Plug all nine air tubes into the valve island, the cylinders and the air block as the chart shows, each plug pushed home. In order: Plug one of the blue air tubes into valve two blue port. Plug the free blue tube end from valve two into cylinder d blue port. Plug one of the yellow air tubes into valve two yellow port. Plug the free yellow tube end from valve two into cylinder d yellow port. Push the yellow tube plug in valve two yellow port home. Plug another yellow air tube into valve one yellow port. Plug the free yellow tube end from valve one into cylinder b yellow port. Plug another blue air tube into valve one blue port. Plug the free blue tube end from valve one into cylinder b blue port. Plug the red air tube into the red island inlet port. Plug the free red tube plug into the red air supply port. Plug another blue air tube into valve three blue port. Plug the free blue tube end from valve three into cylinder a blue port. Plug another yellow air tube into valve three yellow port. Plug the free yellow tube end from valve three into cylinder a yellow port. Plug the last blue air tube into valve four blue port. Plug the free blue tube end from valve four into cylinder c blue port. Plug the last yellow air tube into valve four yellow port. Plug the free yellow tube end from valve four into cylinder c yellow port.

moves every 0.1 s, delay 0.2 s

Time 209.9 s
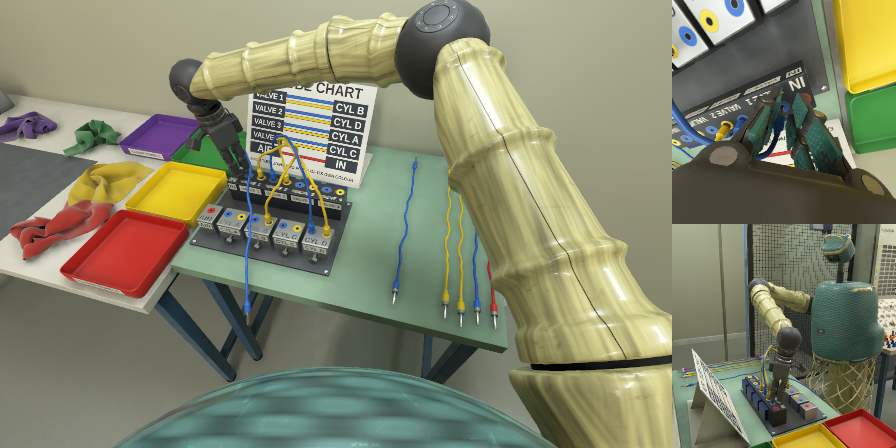C548 R437628412514598510443500582017e535539359

hold
hold
hold
hold
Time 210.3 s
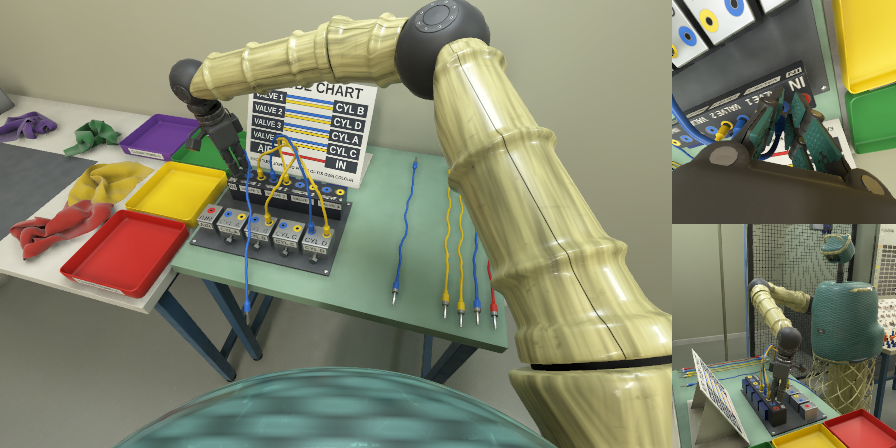C548 R437628412514598510443500582013e535539359

hold
R501501500
R501502500
R501504500
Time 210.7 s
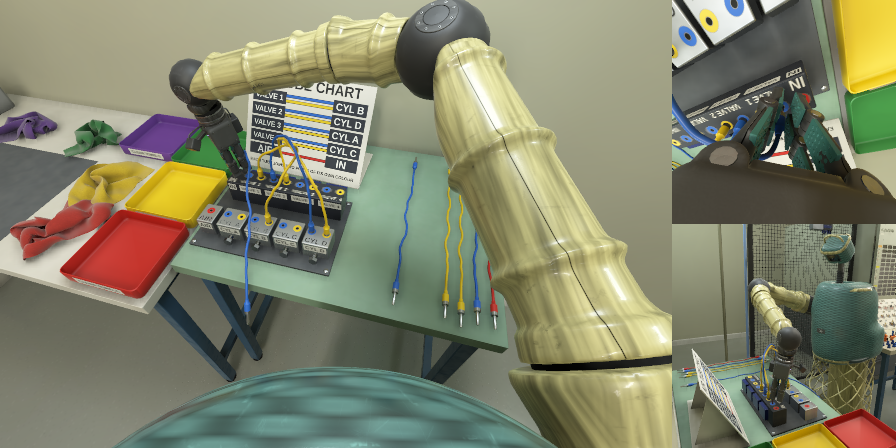C548 R437628412514598510443500582013e535539359

R500506500
R500507500
R500507500
R500507500
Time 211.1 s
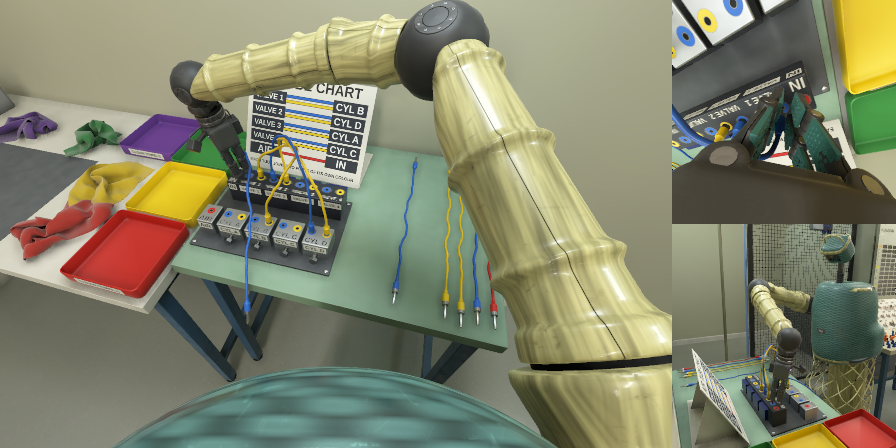C548 R437629412514598510443500582013e535540359

R501507500
R501509500
R501510500
R501511500
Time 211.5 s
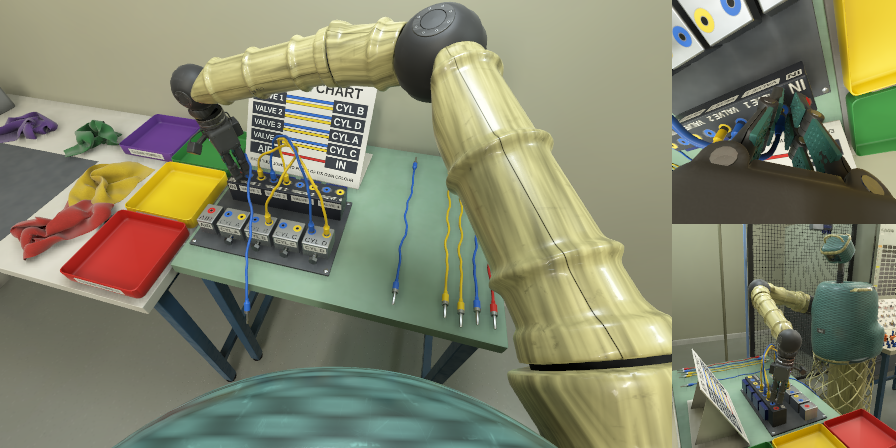C548 R437630412515598511442500582013e534541360

R501512500
R501513500
R501513500
R501511500
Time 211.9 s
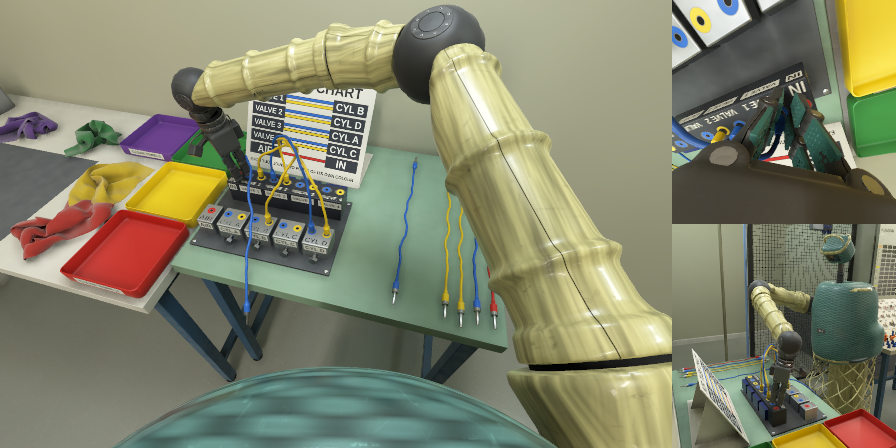C548 R437632412515598511442500582013e534541360

R501509500
hold
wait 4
R501506500
R501503500
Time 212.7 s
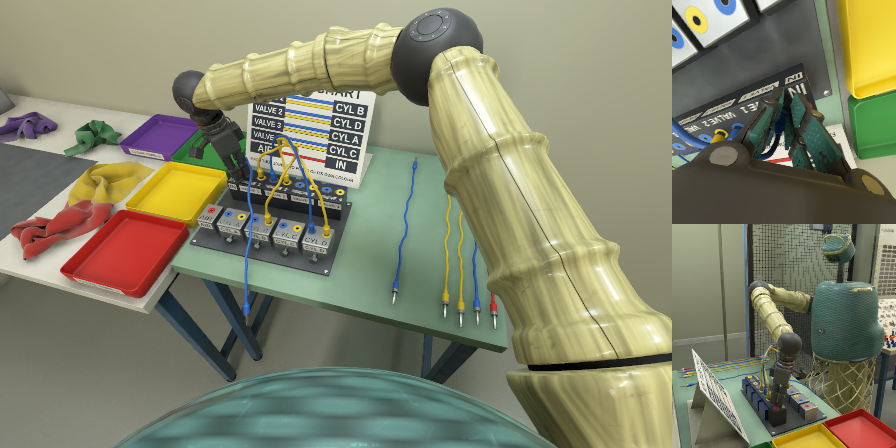C548 R437633412515598511442500582013e534542360

R501500500
R501498500
hold
R501498500
hold
